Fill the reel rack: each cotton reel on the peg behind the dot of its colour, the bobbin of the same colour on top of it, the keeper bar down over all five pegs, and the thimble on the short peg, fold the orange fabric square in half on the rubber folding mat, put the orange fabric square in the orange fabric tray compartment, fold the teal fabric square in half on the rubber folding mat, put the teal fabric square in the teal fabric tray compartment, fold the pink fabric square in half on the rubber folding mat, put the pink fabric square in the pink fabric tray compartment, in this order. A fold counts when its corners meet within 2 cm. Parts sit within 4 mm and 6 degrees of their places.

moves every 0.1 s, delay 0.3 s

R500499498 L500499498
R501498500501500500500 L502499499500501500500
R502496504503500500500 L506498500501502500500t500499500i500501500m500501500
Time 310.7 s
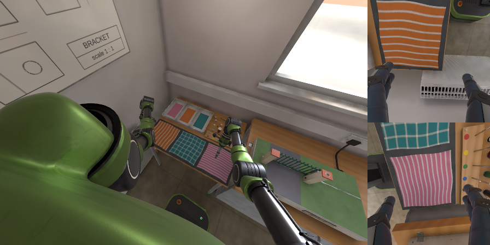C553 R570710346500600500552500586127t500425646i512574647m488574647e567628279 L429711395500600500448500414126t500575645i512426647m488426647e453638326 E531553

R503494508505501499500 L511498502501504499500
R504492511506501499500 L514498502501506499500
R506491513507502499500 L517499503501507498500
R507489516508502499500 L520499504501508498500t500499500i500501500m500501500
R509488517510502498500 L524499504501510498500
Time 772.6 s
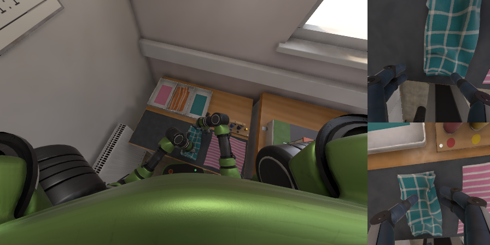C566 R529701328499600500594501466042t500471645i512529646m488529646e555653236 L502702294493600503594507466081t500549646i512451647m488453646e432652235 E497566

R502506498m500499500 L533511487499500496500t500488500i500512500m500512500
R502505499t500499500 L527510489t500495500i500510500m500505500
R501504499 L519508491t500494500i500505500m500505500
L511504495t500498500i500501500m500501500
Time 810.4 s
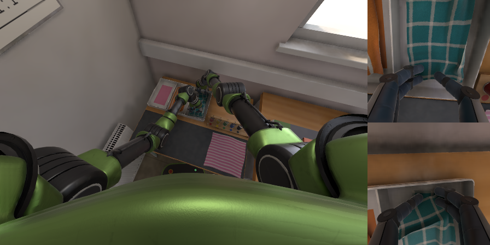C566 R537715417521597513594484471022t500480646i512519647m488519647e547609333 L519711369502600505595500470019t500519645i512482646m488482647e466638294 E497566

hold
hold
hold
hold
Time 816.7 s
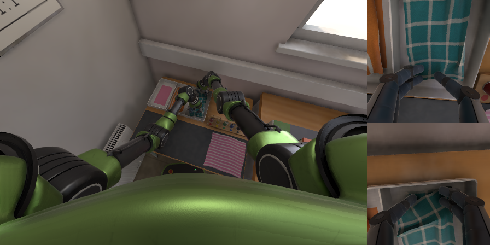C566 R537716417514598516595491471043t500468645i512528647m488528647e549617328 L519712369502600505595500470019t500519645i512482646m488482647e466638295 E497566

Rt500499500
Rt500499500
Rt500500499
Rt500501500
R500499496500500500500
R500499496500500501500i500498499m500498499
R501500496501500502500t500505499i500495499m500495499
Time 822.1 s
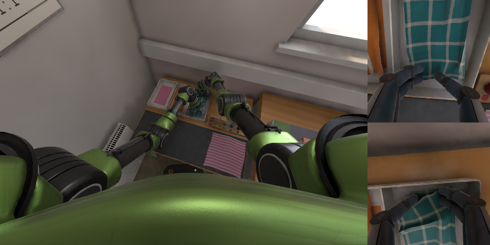C566 R537716417507598517596499470041t500470645i512528646m488528647e552620326 L519712369502600505595500470019t500519645i512482646m488482647e466638295 E497566

hold
hold
hold
hold
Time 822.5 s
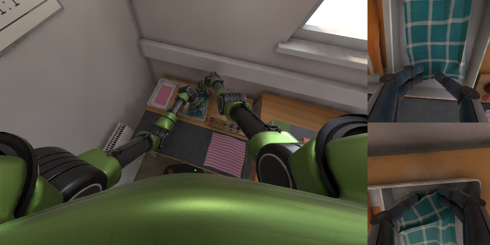C566 R539715418508598517595498469041t500470645i512528646m488528647e552617328 L521710370502600505595500469019t500519645i512482646m488482647e467637296 E497566

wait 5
R499500496500500500500
R499500496500500499500m500502501
R499501496
hold
hold
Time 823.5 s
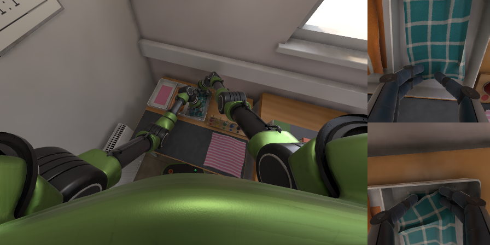C566 R539715418508598517595497469041t500470645i512528646m488528647e552617328 L521710370502600505595500469019t500519645i512482646m488482647e467637296 E497566

hold
Rm500503501
hold
hold
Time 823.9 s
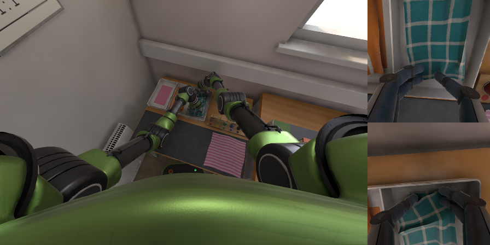C566 R539715418509598517595496469041t500471645i512528646m488528647e552617328 L521710370502600505595500469019t500519645i512482646m488482647e467637296 E497566

hold
R499501497500500500500
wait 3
Rt500500501
R500500496
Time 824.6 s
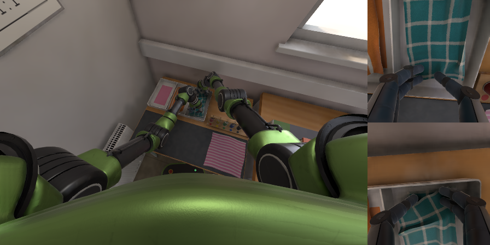C566 R539715418510598516595496469041t500471645i512528646m488529646e552614330 L521710370502600505595500469019t500519645i512482646m488482647e467637296 E497566

hold
Rm500501501
hold
hold
R500501496t500497500i500502500m500503501
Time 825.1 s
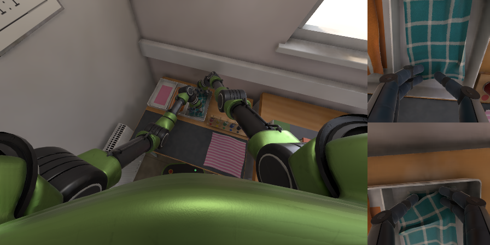C566 R539715418509598516595496469041t500471646i512528646m488529647e552615329 L521710370502600505595500469019t500519645i512482646m488482647e467637296 E497566

hold
R501501496t500495500i500503500m500505500
R501500496t500495500
R502500495t500494501i500503501m500508501
Rt500494501m500508501
R501501496t500492500i500503500m500509500
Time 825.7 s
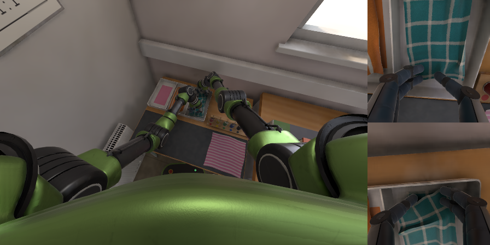C566 R539715418509598516595496469044t500469645i512530646m488529647e552616329 L521710370502600505595500469019t500519645i512482646m488482647e467637296 E497566

R501501496m500507500
Rt500493500m500506500
Ri500501500
Rm500503501
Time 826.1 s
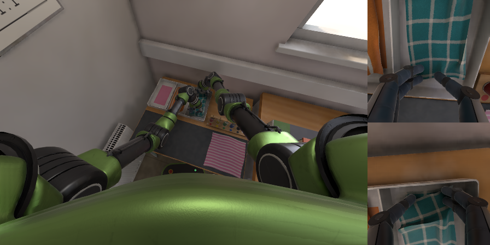C566 R538716417509598517595496470051t500466646i512533647m488535647e551619326 L519712369502600505595500470019t500519645i512482646m488482647e466638295 E497566

Rt500500501i500498500m500501500
Rt500505500i500496500m500496500
Rt500509499i500493499m500493499
hold
hold
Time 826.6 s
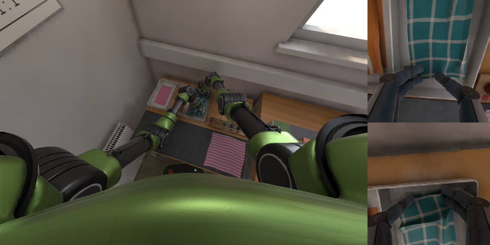C566 R540715418509598517595496469056t500463645i512534647m488537647e553617327 L521710370502600505595500469019t500519645i512482646m488482647e467637296 E497566

Rt500502500i500498500m500497500
hold
Rt500500501e500506497
Rt500499501m500499501
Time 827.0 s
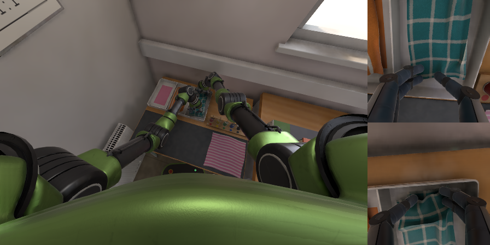C566 R538716417509598517595496470041t500471644i512527646m488532646e551619327 L519712369502600505595500470019t500519645i512482646m488482647e466638295 E497566

hold
hold
Rt500497501i500503501m500501501
R498500497t500495501i500506501m500503501
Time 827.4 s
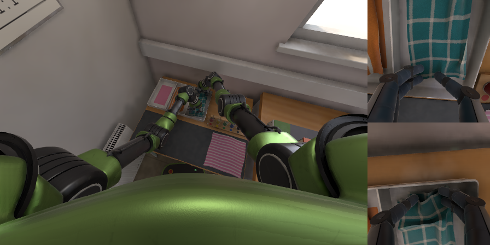C566 R538716417509598517595496470041t500471645i512526646m488530646e551620325 L519711369502600505595500470019t500519645i512482646m488482647e466638294 E497566

Rt500490500i500511500m500508500
R498499497t500494500i500505500m500504500
R498499497t500489500i500508500m500509500
Ri500504500
R498499497t500489500i500506500m500510500
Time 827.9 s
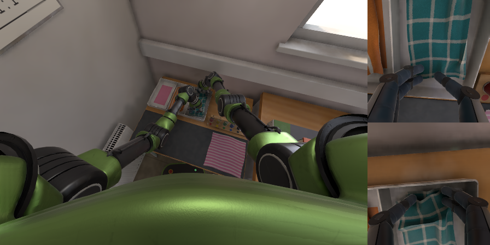C566 R540714418509598517595496469053t500465645i512535646m488535646e553619326 L521710370502600505595500469019t500519645i512482646m488482647e467637296 E497566

R498499497t500490500m500509500
Rm500508500
Rm500506500
Rt500500501i500499500m500501500
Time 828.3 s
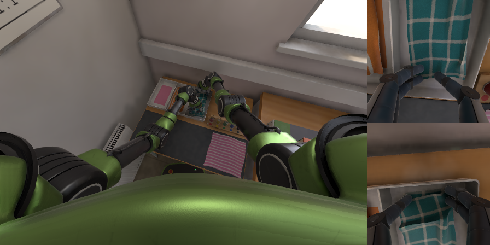C566 R537716417509598517595496470069t500456645i512540647m488542646e551621325 L519711369502600505595500470019t500519645i512482646m488482647e466638294 E497566

Rt500507500i500495500m500494500
Rt500513500i500491500m500489500
Rt500516498i500490499m500487499
Rt500512499i500492499m500489500
Rt500507499i500494499m500492499
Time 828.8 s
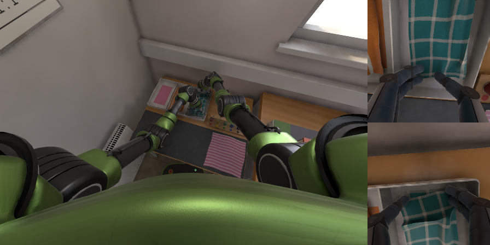C566 R537716417509598517595497470072t500454645i512540647m488545646e551621325 L519711369502600505595500470019t500519645i512482646m488482647e466638294 E497566

Ri500495500m500494500
Rt500501500
Rt500500501
Rm500499501
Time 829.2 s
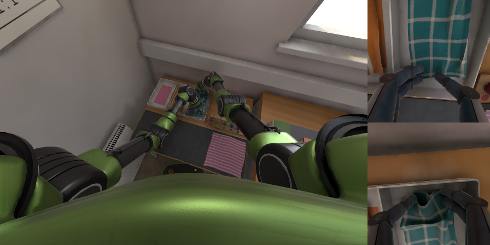C566 R537716417509598516595496470044t500470644i512529646m488531645e551620325 L519711369502600505595500470019t500519645i512482646m488482647e466638294 E497566

Ri500500501
hold
hold
hold
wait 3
